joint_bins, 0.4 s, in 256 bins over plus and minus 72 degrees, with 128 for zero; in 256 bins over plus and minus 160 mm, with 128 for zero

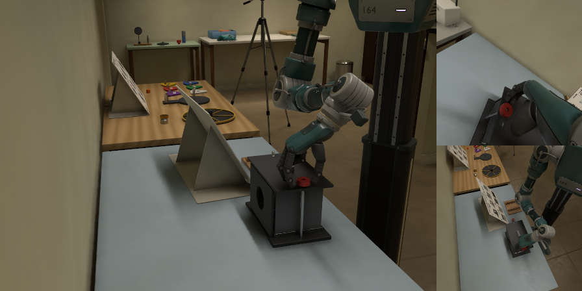R joints 8 12 -52 111 -25 -109 89, 385 -33 163, 0 -1 -100, 70 -72 0, 36, tips 14 20 124, 24 71 125, 7 72 125, -10 40 61, -22 40 55. Torso joints 902. Base. Camera 1208 412 575, -72 -61 -33, -64 77 -2

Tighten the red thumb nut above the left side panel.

132 153 119 142 149 161 97 96 128 128 128 128 128 128 128 129 129 128 128 130 129 127 131 128 128 128 128
